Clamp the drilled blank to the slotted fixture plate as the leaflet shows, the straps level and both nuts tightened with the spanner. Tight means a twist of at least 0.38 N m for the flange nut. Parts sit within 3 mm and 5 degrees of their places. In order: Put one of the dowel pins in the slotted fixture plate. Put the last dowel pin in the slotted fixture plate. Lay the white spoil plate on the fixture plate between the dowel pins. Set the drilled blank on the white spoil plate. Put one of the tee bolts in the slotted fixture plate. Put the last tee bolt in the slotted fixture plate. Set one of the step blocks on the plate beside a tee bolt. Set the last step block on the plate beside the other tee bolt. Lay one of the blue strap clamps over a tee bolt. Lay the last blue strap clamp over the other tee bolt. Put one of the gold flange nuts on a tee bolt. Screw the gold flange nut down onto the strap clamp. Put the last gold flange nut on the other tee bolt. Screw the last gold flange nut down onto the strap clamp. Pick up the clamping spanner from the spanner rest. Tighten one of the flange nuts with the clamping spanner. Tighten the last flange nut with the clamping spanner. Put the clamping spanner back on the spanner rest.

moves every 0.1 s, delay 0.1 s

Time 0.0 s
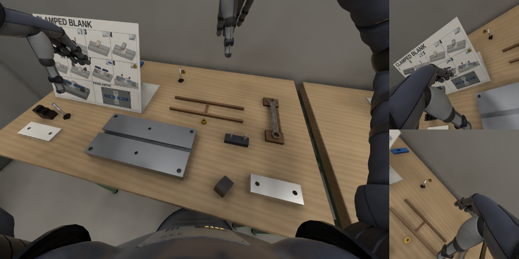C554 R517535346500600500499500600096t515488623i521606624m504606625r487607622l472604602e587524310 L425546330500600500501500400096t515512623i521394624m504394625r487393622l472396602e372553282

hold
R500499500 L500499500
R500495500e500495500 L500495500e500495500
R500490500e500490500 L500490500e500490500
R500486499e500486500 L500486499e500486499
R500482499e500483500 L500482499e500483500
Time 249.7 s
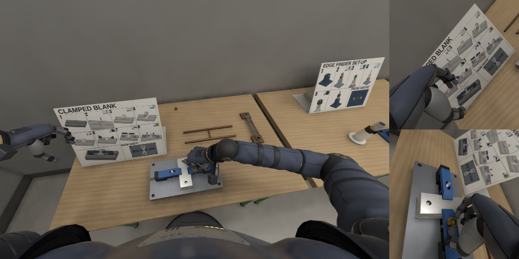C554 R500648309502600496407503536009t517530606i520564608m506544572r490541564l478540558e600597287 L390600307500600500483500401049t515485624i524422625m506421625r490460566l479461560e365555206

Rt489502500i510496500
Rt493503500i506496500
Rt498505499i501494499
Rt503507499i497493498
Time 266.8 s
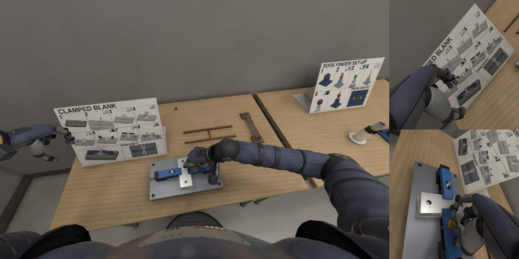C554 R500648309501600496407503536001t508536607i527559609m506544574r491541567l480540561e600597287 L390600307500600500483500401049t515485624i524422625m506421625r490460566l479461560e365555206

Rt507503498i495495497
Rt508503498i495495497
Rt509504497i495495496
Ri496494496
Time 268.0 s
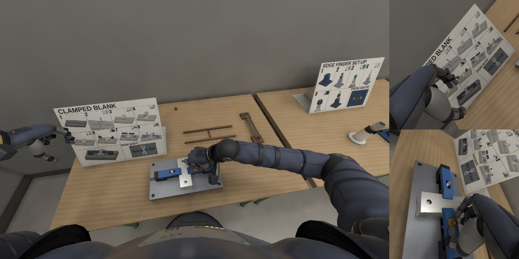C554 R500648309502600496407503536010t519529606i517566608m506544574r491541567l480540561e600597287 L390600307500600500483500401049t515485624i524422625m506421625r490460566l479461560e365555206

Rt499500500
Rt499500500
Rt499499500r500500499
Rt499498500r500499499l500500499
hold
Rt500497500i500502500
hold
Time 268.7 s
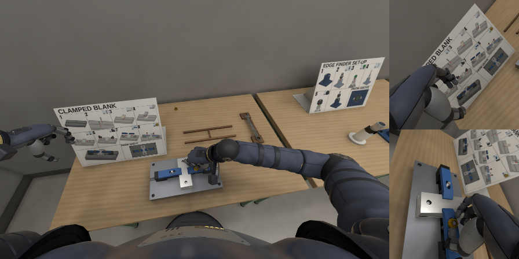C554 R500648309502600496407503536014t517527606i517567608m506544574r491540566l479540560e600597287 L390600307500600500483500401049t515485624i524422625m506421625r490460566l479461560e365555206

R500501500t500498500i500502500r499500500
hold
hold
R500501500
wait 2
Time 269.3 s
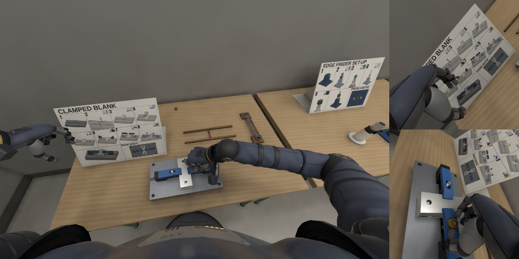C554 R500649309502600496407503536016t517525606i517568608m506544574r490540566l479540560e600597287 L390600307500600500483500401049t515485624i524422625m506421625r490460566l479461560e365555206

R501501500
hold
hold
R500501500
R500502500
hold
R500500500i499501501
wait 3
Ri499501501
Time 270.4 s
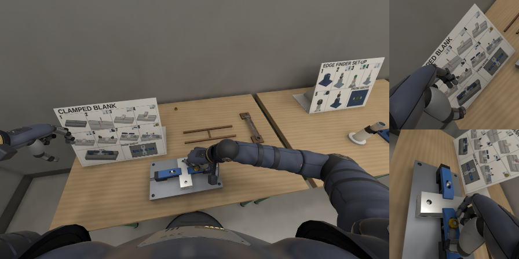C554 R500649309501600496407503536016t517525606i517568607m506544574r490540566l479540560e600597287 L390600307500600500483500401049t515485624i524422625m506421625r490460566l479461560e365555206

hold
R501500500t500505500i500496501l500499500
hold
Ri500495500
Ri501495500
Rt500497500i501495500
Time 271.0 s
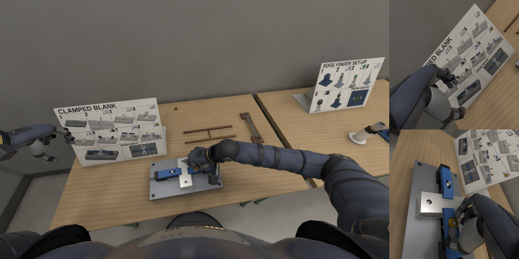C554 R500649309501600496407503536009t517530606i518563608m506544574r490540566l479539560e600597287 L390600307500600500483500401049t515485624i524422625m506421625r490460566l479461560e365555206

Ri501495500
Rt500500499i500498499r500500499l500500499
R501502499t500504498i500496497m500500497r500500497l500500498
R501502499t501507498i501494496l501500497
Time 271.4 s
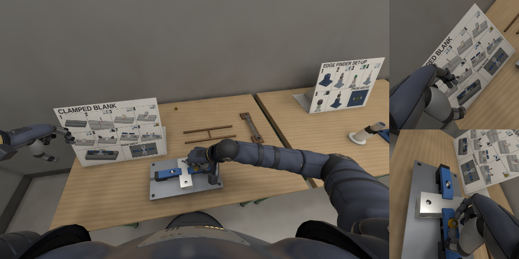C554 R500649309501600496407503536009t517529606i518562608m506544574r490540565l479539559e601597287 L390600307501600500483500401049t515485624i524422625m506421625r490460566l479461560e365555206

Rm500500497r500500497
Rt501506498m500500497r500500497l501501497
Ri501492497m500500497r500500497
Rm500500497r500500497l500500498
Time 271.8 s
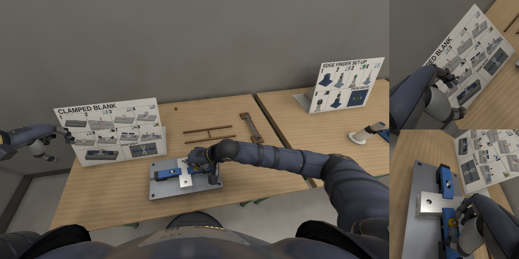C554 R500649309501600496407503536008t517530606i518563608m506544569r490540562l479540556e600597287 L390600307500600500483500401049t515485624i524422625m506421625r490460566l479461560e365555206

Rm500500497r500500497l500500498
hold
Rm500500497r500501497l500501498
R500501500
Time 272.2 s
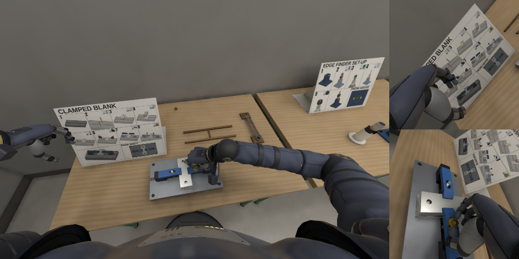C554 R500649309501600496407503536008t517530606i518563608m506544566r490540559l479540554e600597287 L390600307500600500483500401049t515485624i524422625m506421625r490460566l479461560e365555206

Rm500500497l500501498
hold
Rm500501498r500501499l500501499
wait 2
R500502500500502500500r500502499
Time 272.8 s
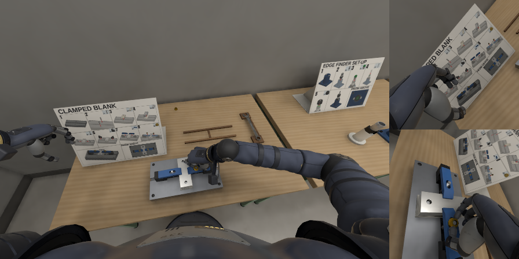C554 R500649309502600496407503536008t517530606i518563608m506545563r490541557l478541551e600597287 L390600307500600500483500401049t515485624i524422625m506421625r490460566l479461560e365555206

R499502500500507500500
R499501500500512500500
R500501500500515499500
R500501499500516499500
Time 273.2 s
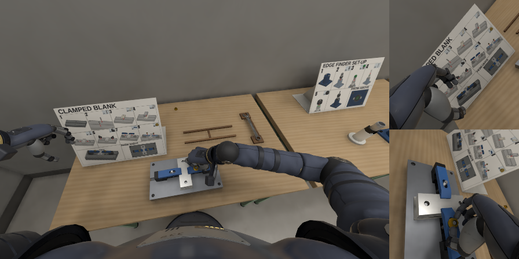C554 R500649309501600496413503549008t517531606i518562608m506545563r490543556l478541551e599600285 L390600307500600500483500401049t515485624i524422625m506421625r490460566l479461560e365555206

R500501499501516499500
R499502499501516499500
R499502499500516500500
R500501499500516500500
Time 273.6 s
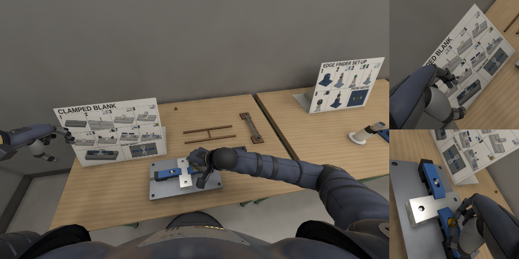C554 R500649310501600497427503568007t516531606i518562608m506545563r490543556l478541551e597605281 L390600307500600500483500401049t515485624i524422625m506421625r490460566l479461560e365555206

R499501499500516499500
R499501499500516499500
R499501499500516499500
R499502499500515499500
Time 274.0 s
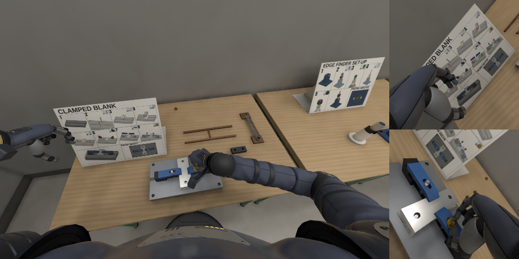C554 R501649310501600497444504583007t516532606i518562608m506545563r490543556l478541551e593610277 L390600307500600500483500401049t515485624i524422625m506421625r490460566l479461560e365555206

R499501499500512499500
R499501499500508499500
R499501499500505500500
R499501499500505500500
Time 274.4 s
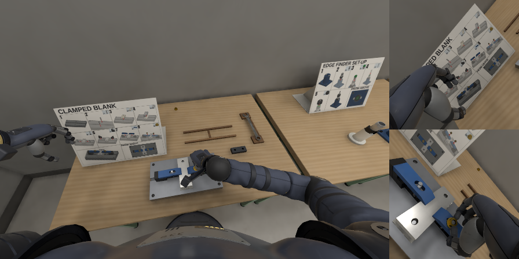C554 R501649310501600497456503590006t516532606i518561608m506545563r490543556l478541551e591613276 L390600307500600500483500401049t515485624i524422625m506421625r490460566l479461560e365555206

R500501499500505499500
R499501499500505499500
R499501499500505500500
R499502499499506500500
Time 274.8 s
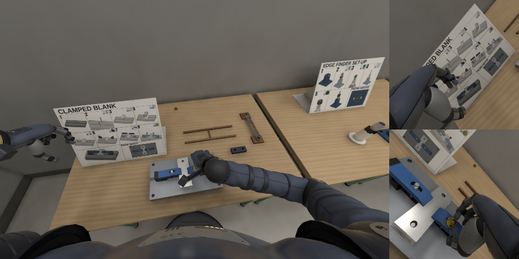C554 R501649310501600497462503592006t516532605i518561608m506545563r490543556l478541551e589614275 L390600307500600500483500401049t515485624i524422625m506421625r490460566l479461560e365555206

R499501499499507500500
R499501499500510499500
R500502499500513499500
R499502499500514499500
